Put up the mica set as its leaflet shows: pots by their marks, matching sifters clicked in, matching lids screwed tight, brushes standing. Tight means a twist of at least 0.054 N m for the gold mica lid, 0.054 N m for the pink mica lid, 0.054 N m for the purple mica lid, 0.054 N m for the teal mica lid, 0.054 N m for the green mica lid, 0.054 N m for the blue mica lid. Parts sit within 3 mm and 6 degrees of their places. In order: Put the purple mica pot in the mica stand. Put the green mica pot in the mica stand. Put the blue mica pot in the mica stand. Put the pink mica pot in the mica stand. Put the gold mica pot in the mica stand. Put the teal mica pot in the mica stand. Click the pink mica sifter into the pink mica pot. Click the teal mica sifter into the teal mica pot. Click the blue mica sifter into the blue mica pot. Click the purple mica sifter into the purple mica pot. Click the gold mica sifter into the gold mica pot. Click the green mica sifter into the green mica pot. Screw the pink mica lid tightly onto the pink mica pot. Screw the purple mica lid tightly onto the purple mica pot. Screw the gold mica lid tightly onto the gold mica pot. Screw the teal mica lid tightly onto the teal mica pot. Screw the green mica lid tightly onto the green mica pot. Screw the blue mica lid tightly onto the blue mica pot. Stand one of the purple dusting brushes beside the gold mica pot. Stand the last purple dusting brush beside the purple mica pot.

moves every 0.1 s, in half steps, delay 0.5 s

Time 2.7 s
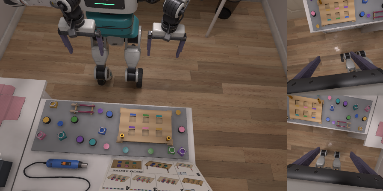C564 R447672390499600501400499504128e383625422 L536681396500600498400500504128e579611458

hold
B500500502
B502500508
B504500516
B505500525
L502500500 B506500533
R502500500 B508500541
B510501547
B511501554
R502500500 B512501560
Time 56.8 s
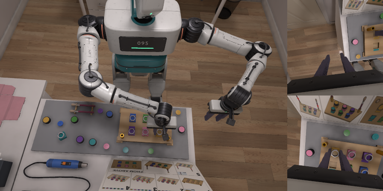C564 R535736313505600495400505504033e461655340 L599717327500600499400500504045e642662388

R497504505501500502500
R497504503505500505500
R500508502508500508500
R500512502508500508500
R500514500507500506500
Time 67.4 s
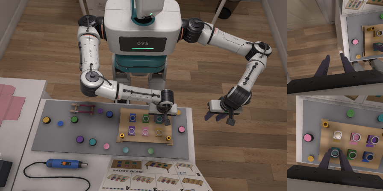C564 R536739332500600500400500505033e463656340 L599717327500600499400500504045e642662388

hold
hold
hold
hold
R500494500
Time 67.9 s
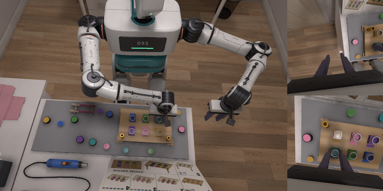C564 R536740332499600501400499505033e463656340 L599717327500600499400500504045e642662388

R500482500
R500464500
R500444502
R488446497
R470466487e469474499
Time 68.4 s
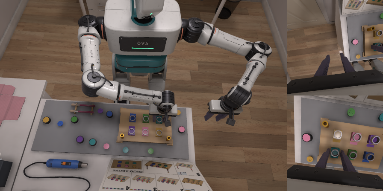C564 R536740333499600501400499505045e463656340 L599717327500600499400500504045e642662388

R445484473
R416492455
R396498446502500500496
R387502447e402502506
R387502447e407498513
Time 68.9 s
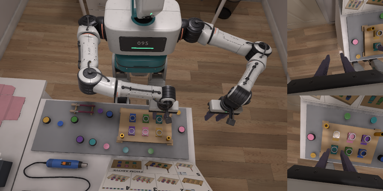C564 R534729332499600501400499505045e461651340 L599717327500600499400500504045e642662388

R388498443e416496517
R385498440
R383500437
R389508439
R398514443
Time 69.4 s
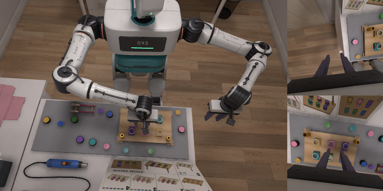C564 R506728318500600501400500504041e435649341 L599717327500600499400500504045e642662388

R418528454e466516514
R444548466e482518508
R470554480
R489542493
R498524501498500500500
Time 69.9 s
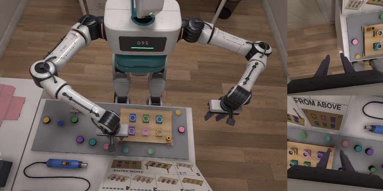C564 R476729302500600502400499504041e417652347 L599717327500600499400500504045e642662388

R500510502
hold
hold
hold
hold
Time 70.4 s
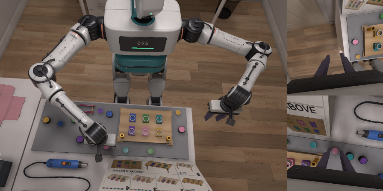C564 R468740297499600502400499504041e414657347 L599717327500600499400500504045e642662388

R502502500500500500497
R502506500500500500496
R500512500500500500509
R500516500
R500514502500500500497
R500508500
R499502498500500500497
hold
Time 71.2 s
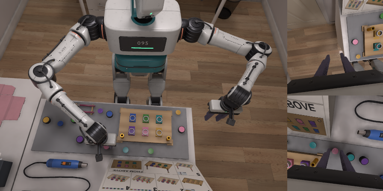C564 R468741297499600501400499504037e414657347 L599717327500600499400500504045e642662388

R500500500500500500497
hold
hold
R500500500500500500497
R500500500500500500497
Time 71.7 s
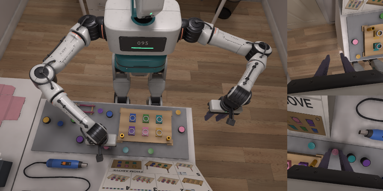C564 R468743297499600501400499504034e415659347 L599717327500600499400500504045e642662388

hold
hold
R500500500500502500497
R500500500500502500497
hold
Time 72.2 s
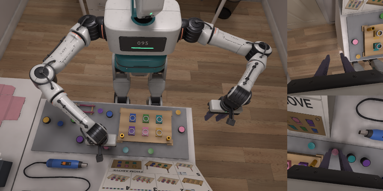C564 R468743297499600501400499504031e415659347 L599717327500600499400500504045e642662388

hold
hold
hold
hold
hold
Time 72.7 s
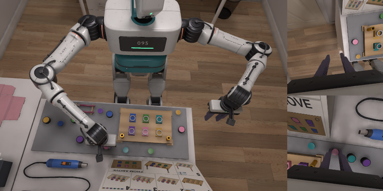C564 R468743297499600501400499505031e415659347 L599717327500600499400500504045e642662388

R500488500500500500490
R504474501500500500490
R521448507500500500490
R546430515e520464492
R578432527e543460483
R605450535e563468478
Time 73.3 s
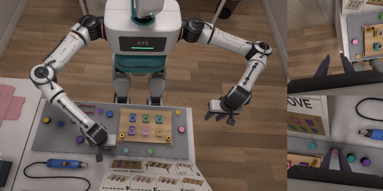C564 R468743297499600501400499505028e414658347 L599717327500600499400500504045e642662388

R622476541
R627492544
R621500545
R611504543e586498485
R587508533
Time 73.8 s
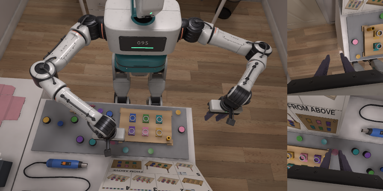C564 R484727302499600501400499505028e423650344 L599717327500600499400500504045e642662388

R558510522
R528522511
R509530504
R500522500
R498510500
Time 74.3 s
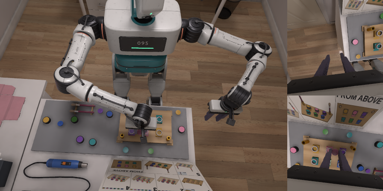C564 R514727314499600501400498505027e445649340 L599717327500600499400500504045e642662388

hold
hold
hold
hold
hold
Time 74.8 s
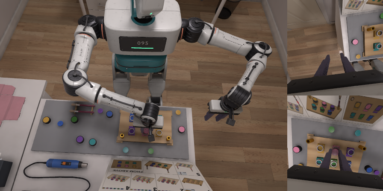C564 R518732315499600501400499505027e448652339 L599717327500600499400500504045e642662388

R498502500
R496506499
R496510499
R499510498
R500510498
R500508500500500500514
R500504500500500500510
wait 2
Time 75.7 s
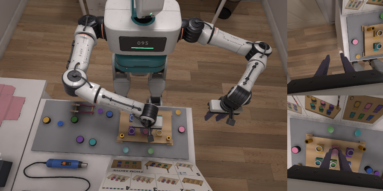C564 R517734315499600501400499505027e447653339 L599717327500600499400500504045e642662388

hold
hold
hold
R500492500
R500486500
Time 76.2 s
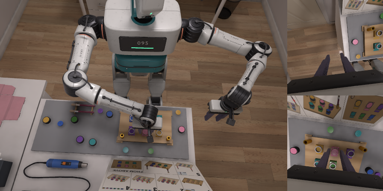C564 R517735315499600501400499505041e447654339 L599717327500600499400500504045e642662388

R498488500
R498494500
hold
hold
R500500500500500500476
hold
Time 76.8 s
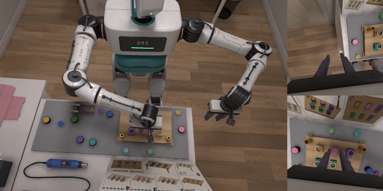C564 R517733315499600501400499505037e447653339 L599717327500600499400500504045e642662388

hold
hold
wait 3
R500506500
R500510498
R500510498
